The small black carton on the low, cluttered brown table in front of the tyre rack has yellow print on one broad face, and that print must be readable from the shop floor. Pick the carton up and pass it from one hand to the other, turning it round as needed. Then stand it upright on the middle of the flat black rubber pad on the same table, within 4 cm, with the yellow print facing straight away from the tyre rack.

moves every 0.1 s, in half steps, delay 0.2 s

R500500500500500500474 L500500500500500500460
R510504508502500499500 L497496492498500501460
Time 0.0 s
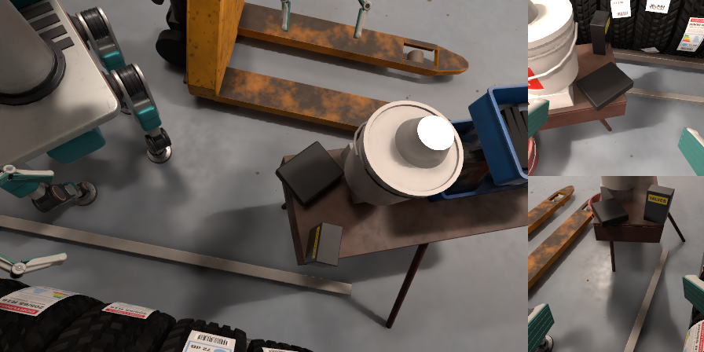C572 R422645275575563521537487408144e289599259 L542644376495565425403513518144e480570468

R526510521502502496500 L493488478497502502460
R551518541505502492500 L487478458496504505460
R574522559507504488500 L480470439493506507481
R594524568508504487500 L474466426492506510500
R603522571510504486500 L469466420492506510500
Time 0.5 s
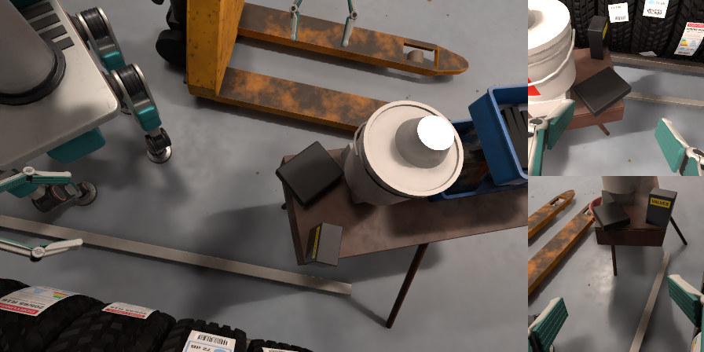C572 R429647280577560522536487408118e294603263 L540641371493564423403512519095e482569467

R608518568511506483500 L468470418492506510500
R611512561511506481500 L468472418494508509500
R616502554513506480500 L466476417494508509500
R620490541515506479500 L466478417494508509500
R621474524515506476500 L464480416494506509500
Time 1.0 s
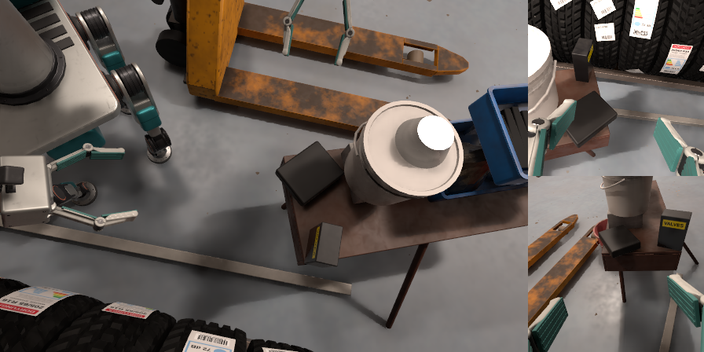C572 R451651293584548524532491406118e311614275 L534635354485559421403506523095e488568463

R618460505517506475500 L464482416494506509500
R604448485517506475500 L465484420493504507500
R586444468516506477500 L469488430494504506500
R561448462512504482500 L473490444496504505500
R543456463510504486500 L479492456
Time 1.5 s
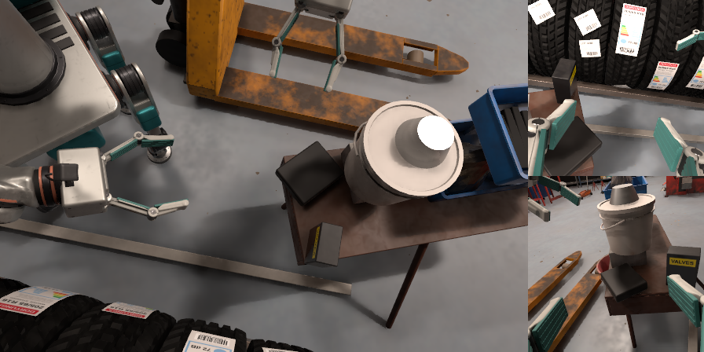C572 R473643295592531526528497404118e329614277 L526632338478555419404502527095e496568456

R526468474506502491500 L486496471498502504500
R514482484
L498498494
hold
hold
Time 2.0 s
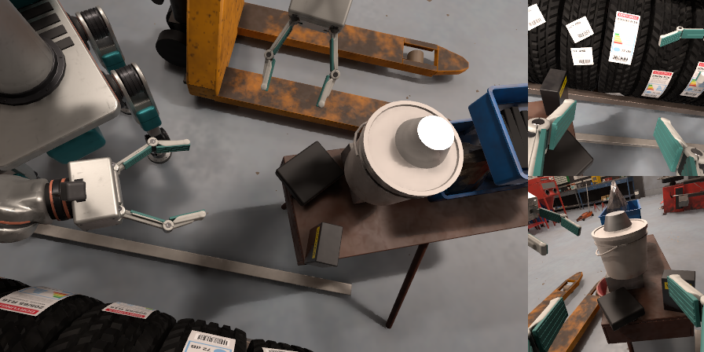C572 R479637290594524526526500404118e334611273 L524631331476553419404500528095e498569453

hold
R500502500 L500502500
R499512503e500508496 L498512501e500508500
R498530504501500502500e498526494 L498530504503500501500e500518500
R496550505e498550494 L498550504e502534499
R498566504504500502500e498568497 L498566504e501546497
R498578504e498576497 L498576504501500502500e500556493
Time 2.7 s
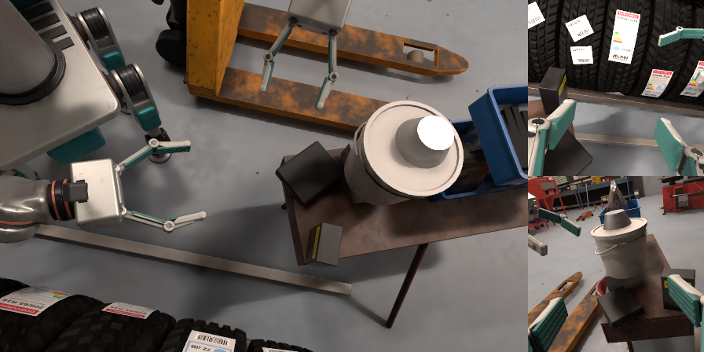C572 R479640290594524525526501403118e334612273 L523634332476554419404499528095e498570453

R498576504e498576497 L498574504501500502500e500556493
R498568504e496576498 L498568501e498554494
R499562503e496576500 L498560501e500550496
R498558501e497578502 L498558501e500548496
R500554500501500502500e498578504 L498556501e500546496
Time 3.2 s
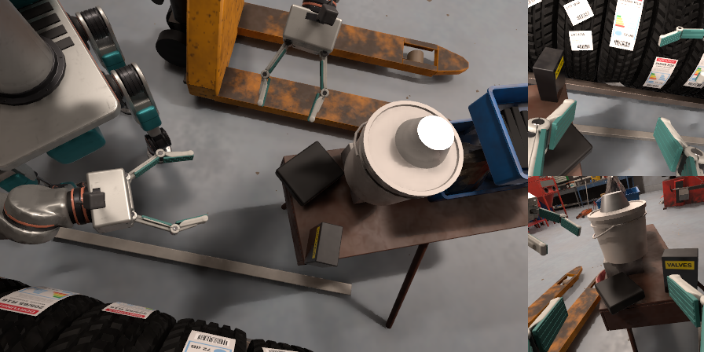C572 R478656291593525526526502404118e333629272 L523649333475555420404498528095e498582452

R500552500e497578507 L500552500e498546497
R502550499e499576506 L502550499e497548495
R502548499499500498500e499576506 L502548499e495548496
R502548499e499576506 L501548497e494550494
R502540496498500497500e499576506 L502542496497500499500e494548494
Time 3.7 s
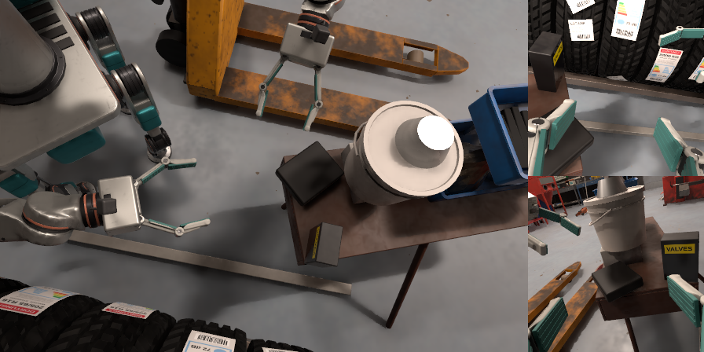C572 R478667291593525526526503404118e333645273 L523660333475555420404498528095e498591451

R505528492e502574506 L503532493e493544497
R506514491496500498500e502554503 L506516494496500498500
R506500491e504530500 L505502492496500498500
R504494495e502508499
Re499500498
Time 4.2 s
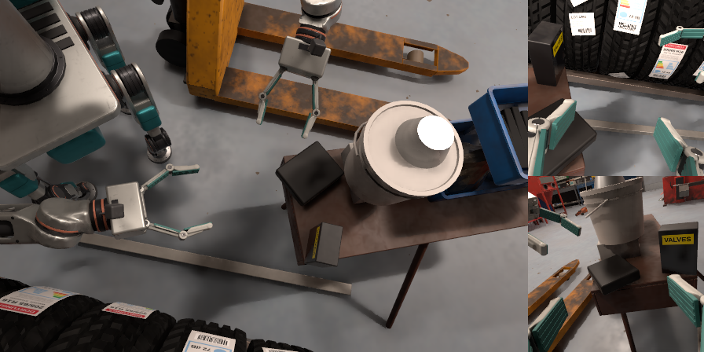C572 R479672290594524526526500404118e333658274 L524666332476554419404500528095e497599450

hold
L499504503
hold
R498500501
R500486500
R500466500
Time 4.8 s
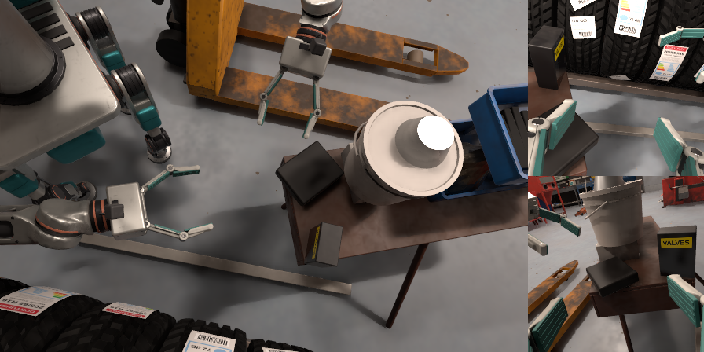C572 R479672290594524526526500404118e334658274 L524666331476553419404500528095e497599450

R500438500
R498422501
R500416500
R500424500
R500438500
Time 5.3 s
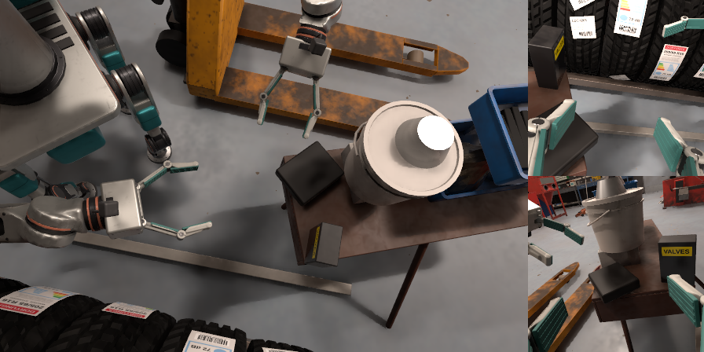C572 R479662290594524526526500404118e334658275 L524666331476553419404500528095e497599450

R500454500
R500472500
R500486500
hold
hold
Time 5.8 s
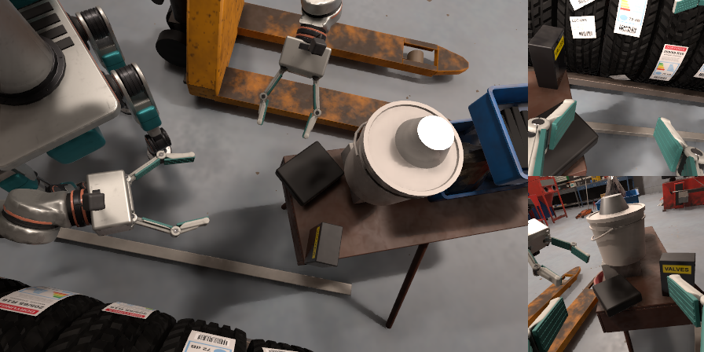C572 R479652290594525526526500404118e336658275 L524666331476553419404500528095e497599450

hold
R501504502 L500502500
R499520503503500501500e497514507 L498518504501500502500e502506499
R497538507e497534509 L496536505504500502500e501518497
R496552505e497554509 L496550505e500530496
R500542500e503556505 L500542500500500500500e497536495
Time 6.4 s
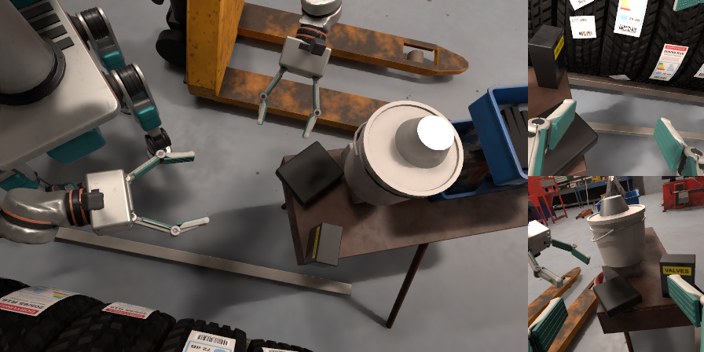C572 R479652290594524526526500404118e337658275 L524666332476553419404500528095e497599450

R504518495498500497500e506540498 L504520495496500498500
R506498494e507518496 L505502492
R502494496e503504498
Re500498500 L501498497
hold
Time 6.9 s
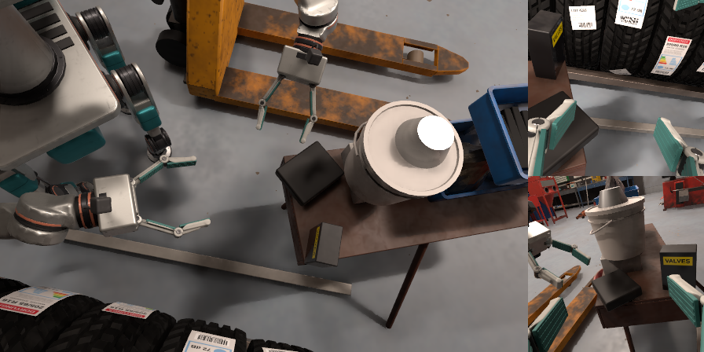C572 R479658290594524526526500404118e337667276 L524673331476553419404500528095e497605449

hold
hold
R511504491499502503500 L505510485498496501500
R524506478 L512520466497490502500
R542510461498502504500e539486461 L520534442495484503500
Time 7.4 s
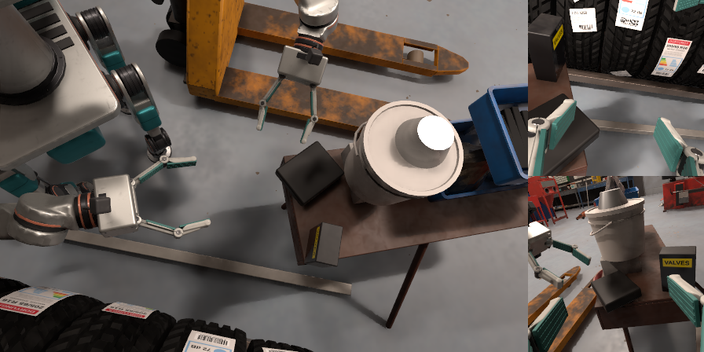C572 R479658290594524526526500404118e337667276 L524673331476553419404500528095e497605449

R554514448497502507500e549480451 L526544423496478505500
R560516442498504508500e558476450 L532548413495474503500
R565514439498504508500e563472450 L533550407497470502500
R566514440498504508500e562470453 L533548404497466502500
R565512441497504507500 L532544406498464501500
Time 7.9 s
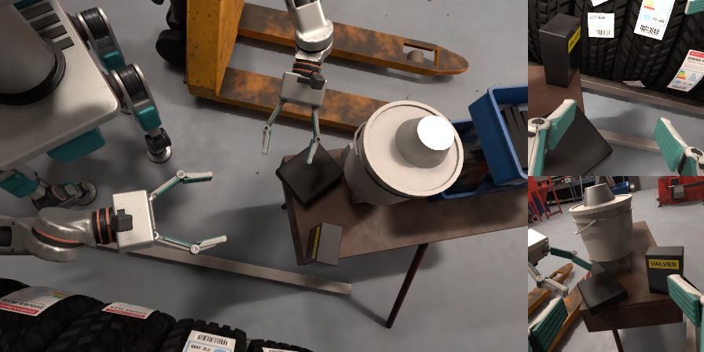C572 R488660281593527524525500403118e344664269 L528680318485550415401498516095e502610443

R555510452497504507500 L530534421500468500500
R544506464 L522526438502474499500
R534506471499502506500 L517518453501478497500
R531506475 L513516458501482497500
R531506475499502506500 L517514460502482499500
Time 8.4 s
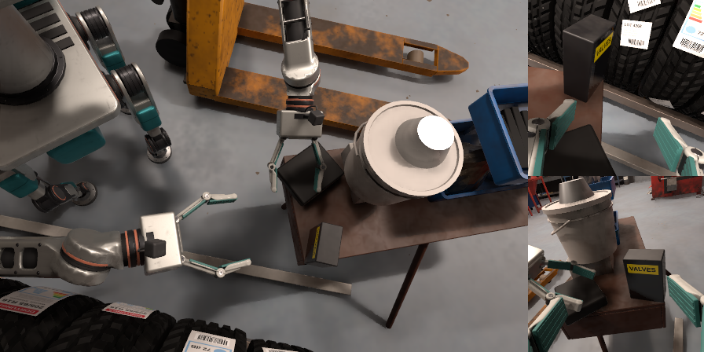C572 R500663271592532521523500403118e357658261 L534688300504549413400497494095e515613428

R533504474 L521514463502482499500
R535504473499502506500 L525516462503480498500
R536504472 L523518461503480498500
R540506469499504506500 L524520456506480498500
R543506467499504506500 L531524452506478498500
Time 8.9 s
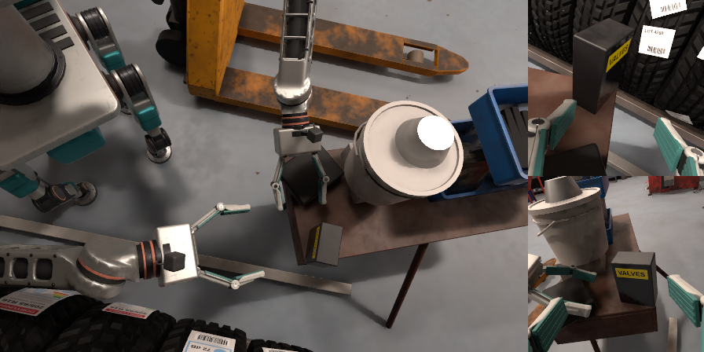C572 R507664265591535520522500402118e364654259 L538691292516549414402498481095e525609416

R543504470499504506500 L533524452506480498500
R536504472 L532522460504486500500
R526502481499502503500 L525516472
R514500489 L515508486502496499500
hold
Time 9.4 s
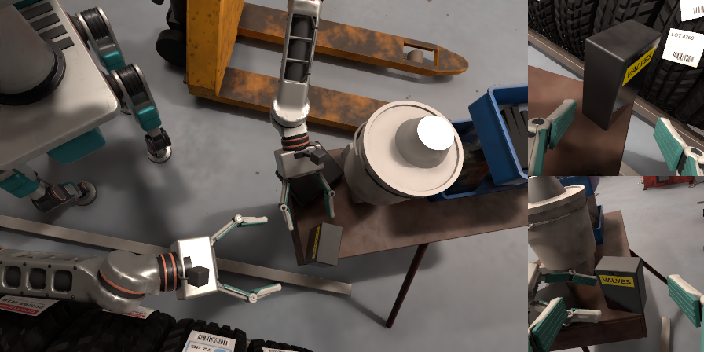C572 R515665260591538518520500402118e372649257 L544695283526552418405500470095e527614407

L502500499
hold
hold
L507506493501502502500
R500500500 L516510485504506502500
L522518471504508502500e512500464
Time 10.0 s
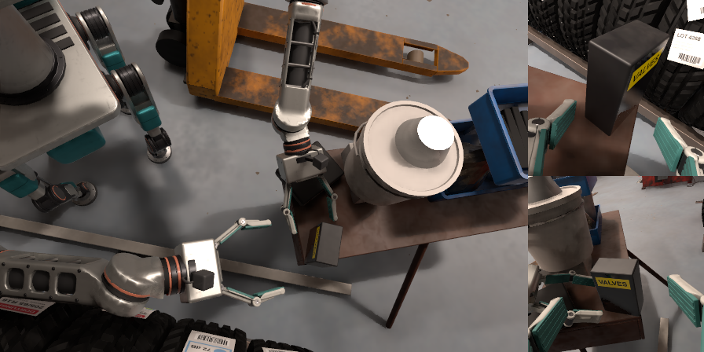C572 R516664259591538518519500402118e373648257 L545696282527552419405500469095e527615406

L523524461504508502500e515502450
L518528458e513506446
L514528460
L511524469
L505516475
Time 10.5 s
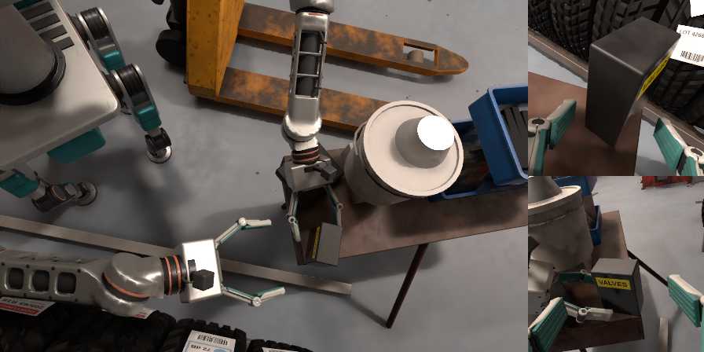C572 R516664259591538518519500402118e373648257 L549700276523554419404500473095e530616397

L495510484503500501500e506498477
L483504492e508492483
L473502499e507490493
L467502505500500500500e503496501
L466500506
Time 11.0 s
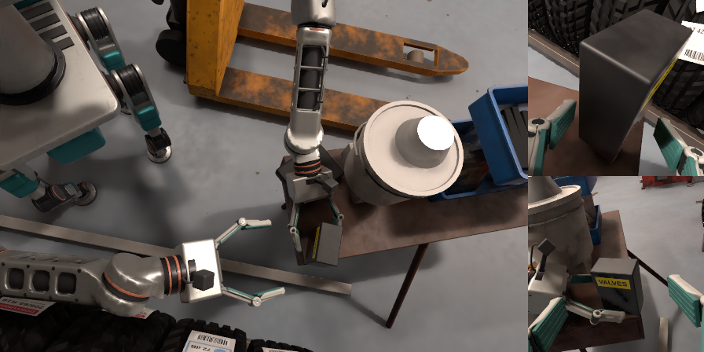C572 R516664259591538518519500402118e373648257 L549702272522555419404500473095e530617393

L465500508
L468500506
L473500506
L476500504
L482500502
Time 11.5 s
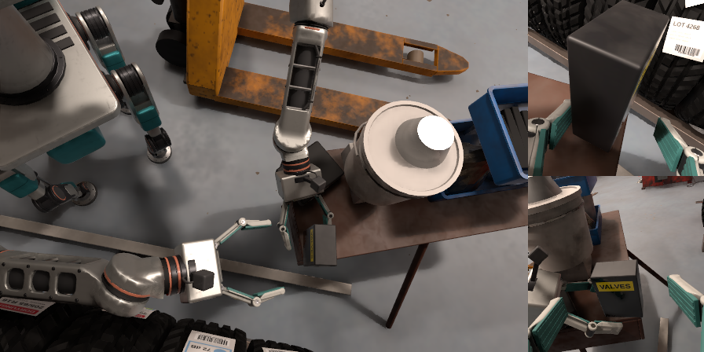C572 R516664259591538518519500402118e373648257 L542703273522555419404500473095e530617394

hold
L496500500
hold
hold
R502502499 L503492512
R503502501 L505482526
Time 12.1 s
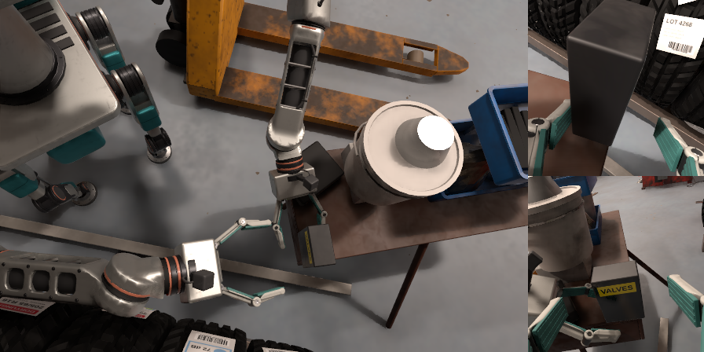C572 R516664259591538518519500402118e373648257 L539703273522555419404500473095e530617394

R509502503500502500500 L502458547500498500500
R517504508 L491438563499494498500
R531510515500506500500 L480418575498488497500
R544514519500508500500 L468408580500482496500
R551514524500508500500 L466414569498478494500
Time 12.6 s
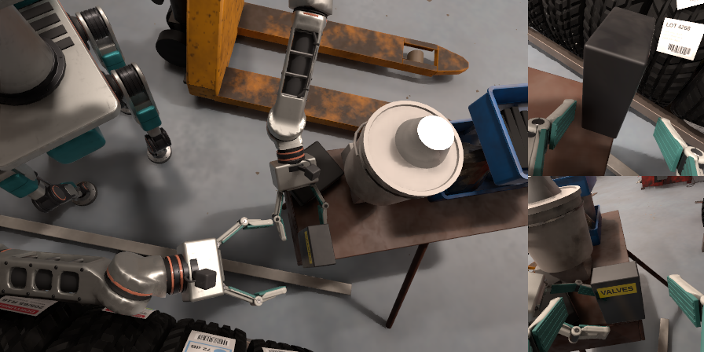C572 R518665260591538517519500402118e375648259 L539696281524554420404500471095e531609403

R550514522500508500500 L469430556498476494500
R536512515e533486521 L479460533500482496500
R520508509e517492511 L489480517
Re506496501 L498494504499496498500
L500498500
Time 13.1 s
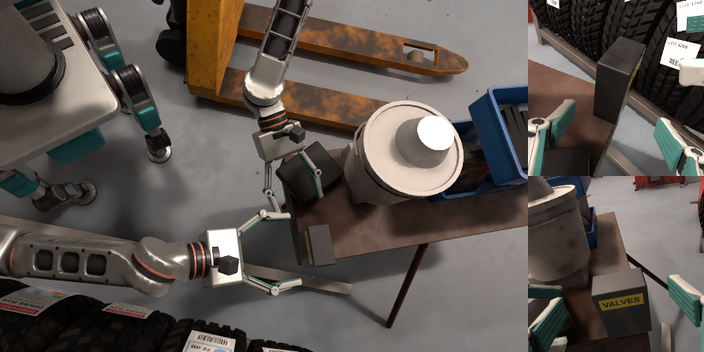C572 R527668264592538513514500401118e383645264 L533682293537553424409503458095e531601410

hold
R500500500500502500500
L500500500
hold
hold
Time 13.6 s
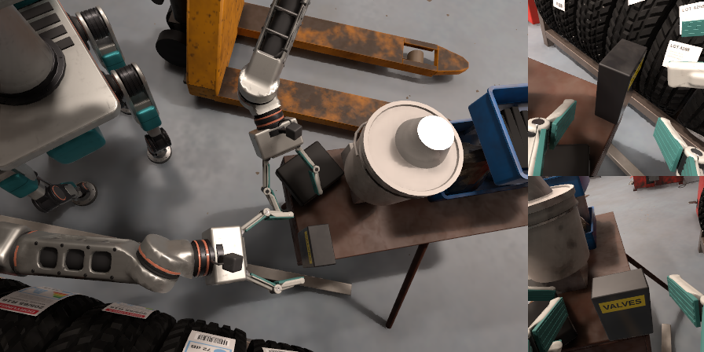C572 R527668264592538513514500401118e383645265 L533681293538552424410503458095e531601410

hold
R498510501 L499510503501500502500
R498534504501500502500e497524492 L496532505504500502500e494534509
R494558506504500502500e497550488 L494554509e488562515
R496572505e496570486 L494568509e485582521
R500560500500500500500e499574487 L501558502e485580521
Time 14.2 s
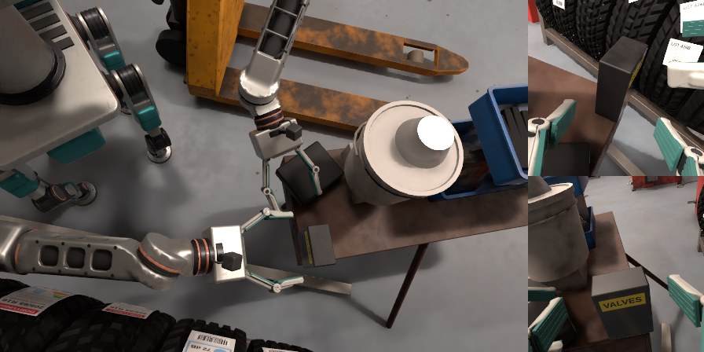C572 R527672265591539512513501401118e383648264 L532685294537554425409503458095e530605411

R505530497e503562486 L506534494496500498500e486570519
R507508493495500496500e505540490 L508514490e485556517
R506496491e505520492 L506500491496498498500
Re502504496
hold
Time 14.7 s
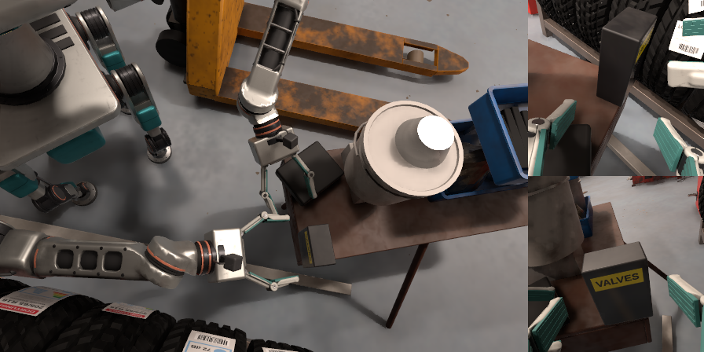C572 R527680264592538512513500401118e383659262 L533693293537554424409503458095e527618415

L500504500499500498500
hold
hold
hold
Re499492479
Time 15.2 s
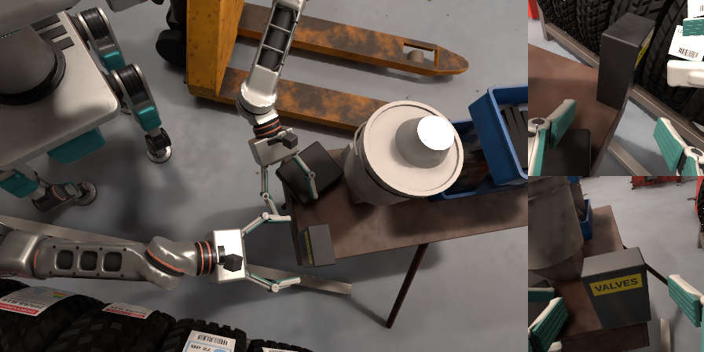C572 R527679264592538512513500401118e383659262 L533692293538552424410504457095e527619416

Re498484463
Re498476449
R500502500e500472448
R518510502501498497500e517466460
R539522505502498496500e540458484
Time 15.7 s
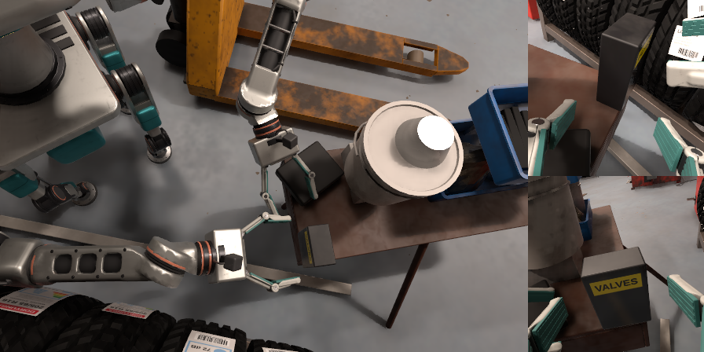C572 R527679264592538512513500401118e383657258 L533692293538552424410504457095e526619416

R559528510501498494500
R563528509501498494500
R553522508
R540518503
R524510501
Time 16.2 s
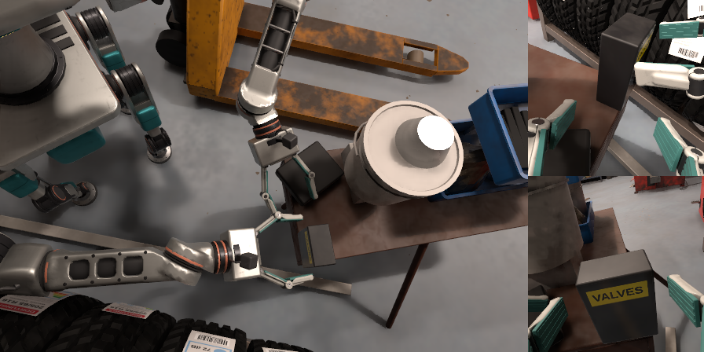C572 R537684265593534514514500401118e393647255 L533693293538552424410504457095e526619415

hold
hold
R502500499500500500460
R500500500500500500460
R500500500500500500460
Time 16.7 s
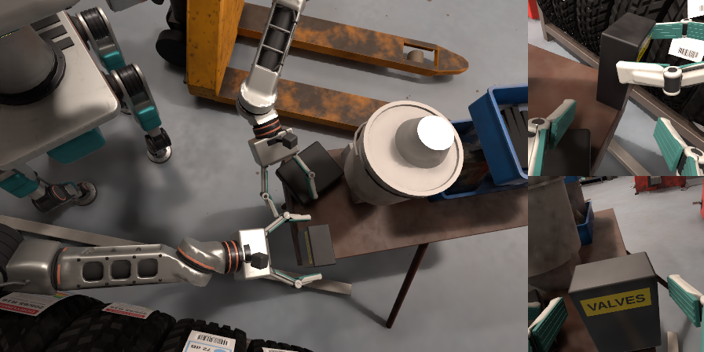C572 R540685265593534513514500401118e397643256 L533693293538552424410504457095e526619416

R500500500500500500460
R500500500500500500460
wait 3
R500488500
R498474501
R498450501
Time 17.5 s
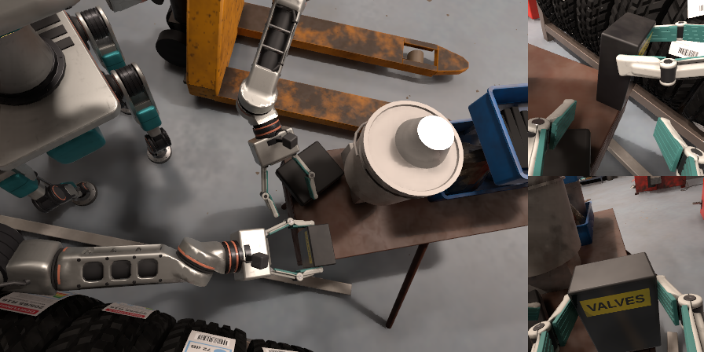C572 R540685265593534513514500401090e397643256 L533693293538552424410504457095e526619416

R496432500
R494432499
R494444499
R497464499
hold
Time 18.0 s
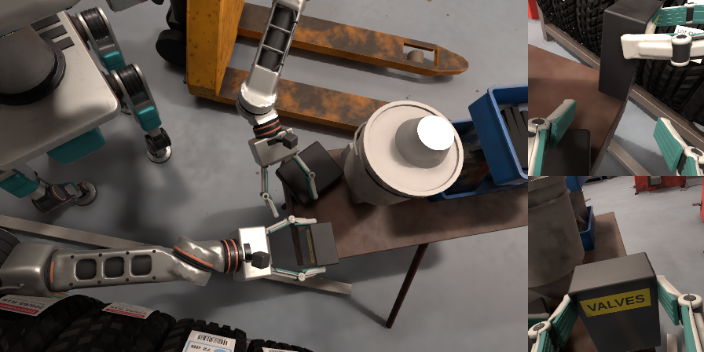C572 R539675265593535513514500401090e395644254 L533693293538552424410504457095e526619416

hold
hold
hold
R498498504493496497500 L497496502499498503486
R494498506488490496500 L492494503498496504500
R492498510477482494500 L485490507495494508500
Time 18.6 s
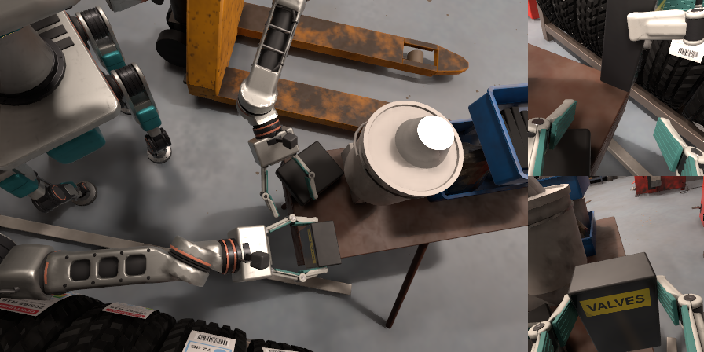C572 R539672265593535513514500401090e394644254 L533693293538552424410504457095e526619416

R490496511467478490500 L482488509494492509500
R488498515462474489500 L479486511492490510500
R488498515459472488500 L479484511491490508500
R486500516459472488500 L479484511491492508500
R486500516459474488500 L479484511489492509500
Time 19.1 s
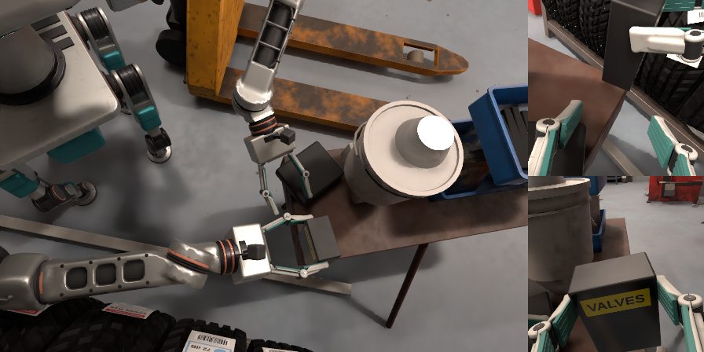C572 R538672267593533519526480406090e394640247 L529690295539552424412497453081e526619417

R484502515458474487500 L479484511489492509500
R485502517458476487500 L480486510489492509500
R485502517457476485500 L480486510489492509500
R485504517458476487500 L482486509489494509500
R485504517457476485500 L482484509489494509500
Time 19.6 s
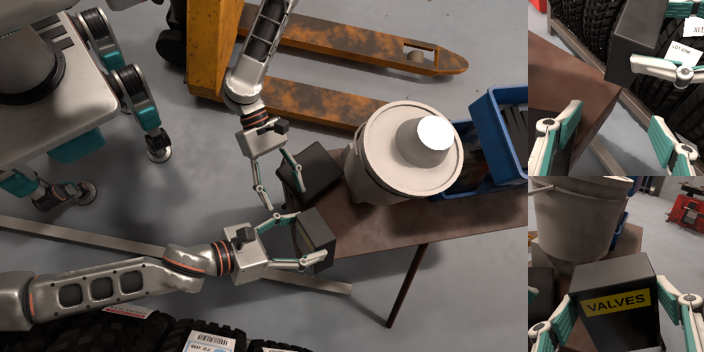C572 R535673271591532526539452422090e394633241 L525687297540549423415488448081e525617419

R483504518457476485500 L484484508489494509500
R483504521456478483500 L484484508489492509500
R481504519456480483500 L485484507489492509500
R483504521456480483500 L487484506490492511500
R481506519456480483500 L488484508490492511500
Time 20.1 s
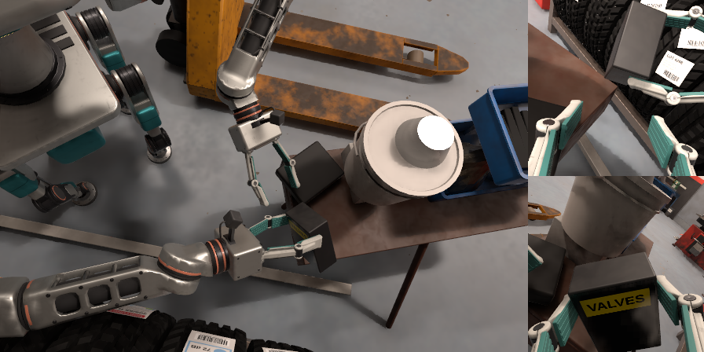C572 R532674274590531531544427447090e393633239 L522684299541546421419479446081e525616420

R480508520456480483500e492504491 L490484507490494511500
R480508520456482483500e487512494 L491484504489494509500
R481510522454484484500e483520499 L492486503489494509500
R479510523454484484500e482530505 L494488502491494508500
R479510523454486484500e478536507 L494488499493494507500
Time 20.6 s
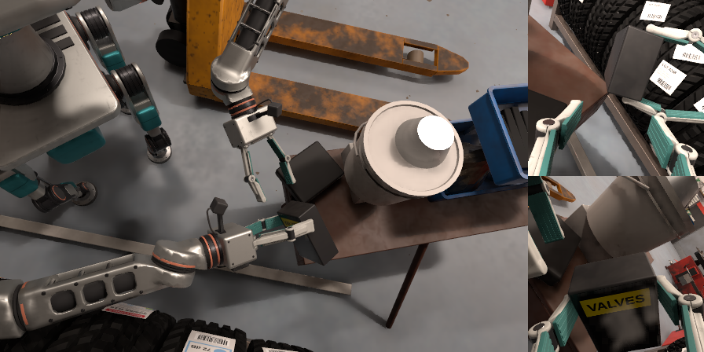C572 R529676278589531533540412475090e391633237 L520681300541544420423470444081e525615421

R478512521454486484500e475538509 L496490498493494507500
R478512521453486483500 L498492497494494506500
R478512521454488484500 L500496496496496505500
R480510520460490486500 L501498494498498504500
R483510518466492488500 L501500494
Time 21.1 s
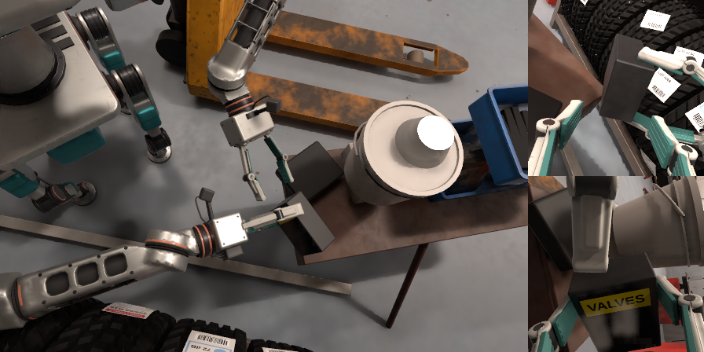C572 R525678282589533532532406509090e387640239 L519679300542542420428462442081e524616421

R489506509478494493500 L501500494
R494504506488496496500 L501500497
hold
hold
hold
